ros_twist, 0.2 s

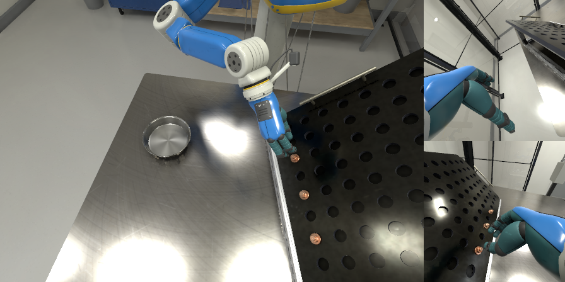R 589 -302 164, 22 54 -81, 92 -40 -2, 22, tips 15 28 124, 24 65 126, 6 65 125. L 558 213 370, 0 0 -100, -100 0 0, 96, tips 15 12 123, 21 -106 124, 4 -106 125. Base. Camera 811 -548 640, -50 13 -86, 26 96 -1

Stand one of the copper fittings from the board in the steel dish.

right_twist: {linear: {x: 0.011, y: -0.018, z: -0.079}, angular: {x: 0.20, y: -0.03, z: -0.15}}
right_gripper: {position: 0.022}
right_thumb: {thumb_x: 0.000, thumb_y: 0.000, thumb_z: 0.000}
right_index: {index_x: 0.000, index_y: 0.000, index_z: 0.000}
right_middle: {middle_x: 0.000, middle_y: 0.000, middle_z: 0.000}
left_twist: {linear: {x: 0.000, y: 0.000, z: 0.000}, angular: {x: 0.00, y: 0.00, z: 0.00}}
left_gripper: {position: 0.096}
left_thumb: {thumb_x: 0.000, thumb_y: 0.000, thumb_z: 0.000}
left_index: {index_x: 0.000, index_y: 0.000, index_z: 0.000}
left_middle: {middle_x: 0.000, middle_y: 0.000, middle_z: 0.000}
cmd_vel: {linear: {x: 0.000, y: 0.000}, angular: {z: 0.00}}
